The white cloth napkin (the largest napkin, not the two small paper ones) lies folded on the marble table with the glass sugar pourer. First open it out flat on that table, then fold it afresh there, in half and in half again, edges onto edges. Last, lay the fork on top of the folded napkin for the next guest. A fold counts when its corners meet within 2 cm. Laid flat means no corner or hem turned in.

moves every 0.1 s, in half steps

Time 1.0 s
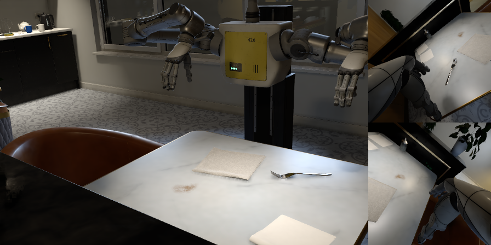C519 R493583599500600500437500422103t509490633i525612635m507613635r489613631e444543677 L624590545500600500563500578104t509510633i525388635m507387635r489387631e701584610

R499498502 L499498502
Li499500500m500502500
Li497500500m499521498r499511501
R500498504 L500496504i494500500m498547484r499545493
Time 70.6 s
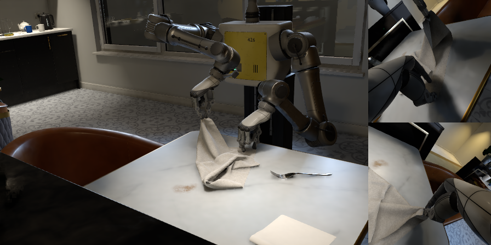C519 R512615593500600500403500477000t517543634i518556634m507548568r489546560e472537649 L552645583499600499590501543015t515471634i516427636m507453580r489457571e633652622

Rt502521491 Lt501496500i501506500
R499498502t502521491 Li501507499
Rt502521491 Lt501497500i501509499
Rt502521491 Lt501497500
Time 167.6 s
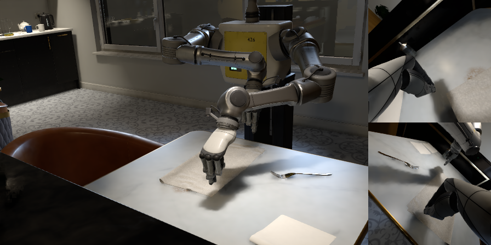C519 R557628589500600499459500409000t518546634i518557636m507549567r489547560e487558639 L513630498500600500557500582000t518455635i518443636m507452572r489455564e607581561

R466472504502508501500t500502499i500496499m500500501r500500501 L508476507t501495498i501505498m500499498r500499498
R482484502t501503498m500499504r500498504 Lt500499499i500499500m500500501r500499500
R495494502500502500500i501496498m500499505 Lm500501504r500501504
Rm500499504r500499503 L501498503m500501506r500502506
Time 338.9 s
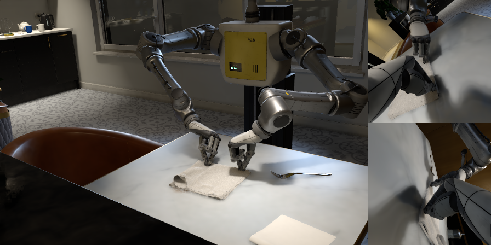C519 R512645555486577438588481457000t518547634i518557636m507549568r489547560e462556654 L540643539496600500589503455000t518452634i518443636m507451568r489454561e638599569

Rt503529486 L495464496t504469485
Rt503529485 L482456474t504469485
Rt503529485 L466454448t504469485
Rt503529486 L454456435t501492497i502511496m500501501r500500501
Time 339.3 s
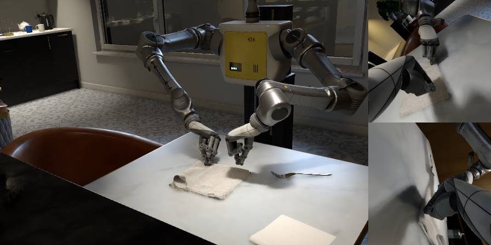C519 R512645555486577438588481457000t518547634i518557636m507549568r489547560e462556654 L536635533496600500589503455000t518452634i518443636m507451568r489454561e632595566

Rt503529486 L450466434500498500500t501492497m500501503r500501503
Rt503529486 L448480435499496502500t501490496i502513495m500501505r500501503
Rt503529486 L445496436500496504500t502485494i502518493m500500499r500500499
Rt503529486 L444504438500496504500t502489495i501514495
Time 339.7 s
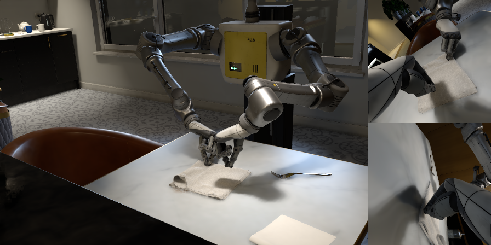C519 R512645555486577438588481457000t518547634i518557636m507549568r489547560e462556654 L526631519495600501590505457000t518453634i519443636m507452571r489454563e613590563

Rt503529485 L447506443499494502500t501496498i500507498r500499497
Rt503529485 L457504456497494501500t500498499i500504499r500500499
Rt503529486 L469504469t501497498i501505498m500500503r500501502
Rt503529486 L484502485m500500504r500501504
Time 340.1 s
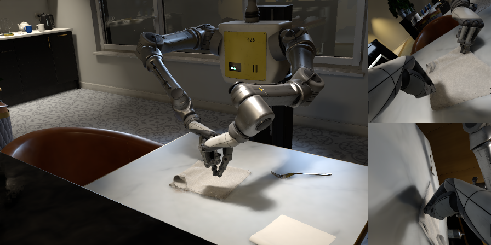C519 R512645555486577438588481457000t518547634i518557636m507549568r489547560e462556654 L516632509493600502591507459000t518455634i518443636m507452569r489454561e594583563

Rt503529486
Rt503529486 L501498503t501496499i501504499m500500502
Rt503529486 Lr500501501
Rt503529485
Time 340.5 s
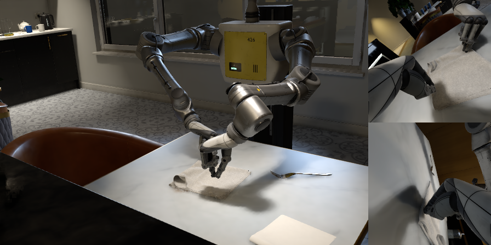C519 R512645555486577438588481457000t518547634i518557636m507549568r489547560e462556654 L516632508493600501591507459000t518455634i519443636m507452573r489455564e593582564

R499496502t503529485 L500506504501500503500m500501501
R499490502t503529486 L503514503502500505500
R499476497500502500500t503529486 L503528503503500510500
R497464490501504503500t503529486 L505536504504500512500
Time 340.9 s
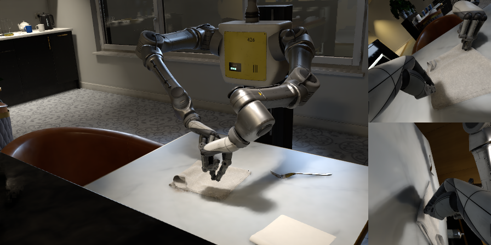C519 R512643555486577438588481456000t518547634i518557636m507549568r489547560e462554654 L516636508490599503591510459000t518455634i519443636m507453574r489456565e592584564

R491464473502508505500t503529485 L504538506504500512500t500497499i500504499
R486476454504514506500t503530485 L505532504503500508500
R484484442504516506500t506528485 L502524505
R482488442504518506500t505522490i505477489m500501498r499501498 L500514506t501497498
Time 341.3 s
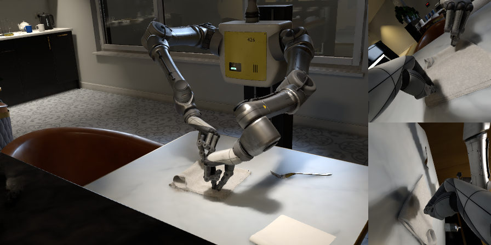C519 R509638546478578441585485449000t518547634i518557636m507549568r489547560e472545647 L516643508484599506590517460000t517456634i518443636m507453574r489456565e589586565

R481492450502516505500t503513494i503486494m500501497 L500508506t501491497i501507497r500500501
R482498459500512504500t501504497i502495498r500501498 L502504507t504480492i503519491
R481506465500510504500t500500498i501498499m500500501r500500501 Lt506470486i506530484m500499498r500499499
R480512469501510503500i499498500m500499504r500499503 Lt506470486i506531484m500500497r500499497
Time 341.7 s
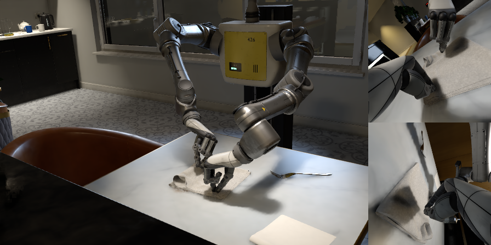C519 R505638536471578445580489441000t518545633i519557636m507550565r489547559e485543640 L516645507484599505590517460000t518453633i518444635m507453573r489455565e588585566

R481514471501510503500m500498506r500498504 Lm500500497
R481514471501510503500i500498499r500498504 Lt506471487m500500497r500499497
R485510477499508502500m500499503r500499503 Li507533483
R491506486499506502500m500500502r500499502 Lm500499498r500499498
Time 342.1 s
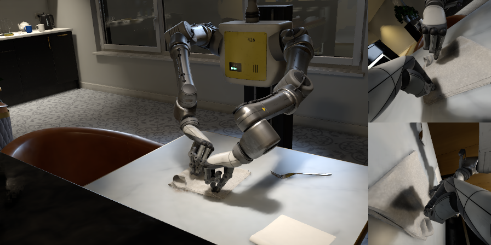C519 R501641530466579448576490436000t517543633i518556636m507547571r489545564e495546636 L516645507484599505590517460000t518451633i518442636m507452569r489454561e588585566

Rm500500502 Lt504471486i507534483
Lt503471486
Rr500500501 Lt503471486
Lt503471485
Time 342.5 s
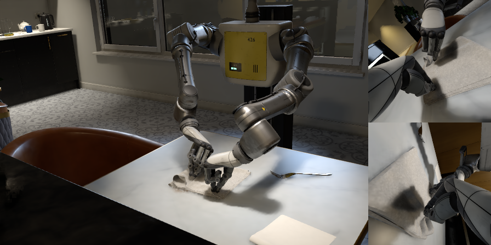C519 R500641529465578449575491435000t517543633i518555636m507547573r489545565e497547636 L516644507484599505590517460000t518451634i518442636m507452568r489453560e588585566

R499500504 Lt504471485
R495500502i500501500 Lt504471485
R491502501t500503499 Lt503471485
R485502499 Lt503471485
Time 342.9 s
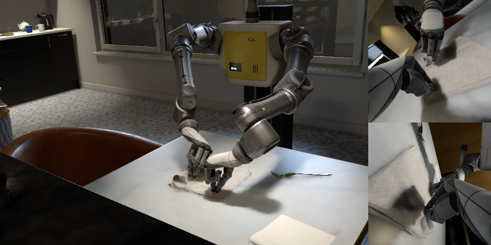C519 R499642528465578449575491435000t517543633i519555636m507547573r489545565e497548635 L516644507484599505590517460000t518451634i518442636m507452568r489453560e588585566

R478504496 Lt503471485
R474502494 Lt503471485
R474500494i500502500 Lt503471485
R474498494i500502500 Lt503471485
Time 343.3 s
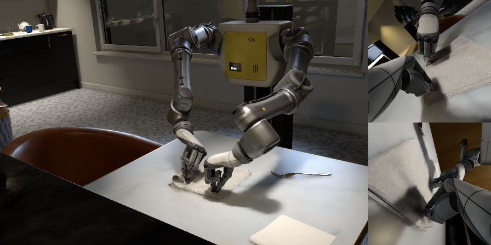C519 R494642526465578449575491435000t517543633i519555636m507547573r489545565e498551635 L516644507484599505590517460000t518451634i518442636m507452568r489453560e588585566

R474498496t502507498i501497498 Lt503471485
R472498496t504519493i503485492 Lt503471485
R472498496t505527489i504478488m500500498r500501498 Lt503471485
R474498496t504523491i500480489m500500497r500501497 Lt503471485
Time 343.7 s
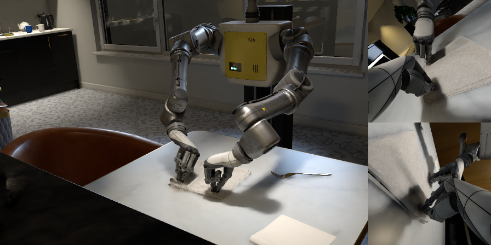C519 R488643525465578449575491435000t518548632i522556636m507548572r489545564e498554635 L516644507484599505590517460000t518451634i518442636m507452568r489453560e588585566

R471498497t504523490i498478488m500500497e496530500 Lt503471485
R471498497t504520492i503478489m500500497r500501497e494530500 Lt503471485
R471498497t505524490i505475488m500501498e495536502 Lt503471485
R474498496t506527488i506472486m500501498e499534502 Lt503471485
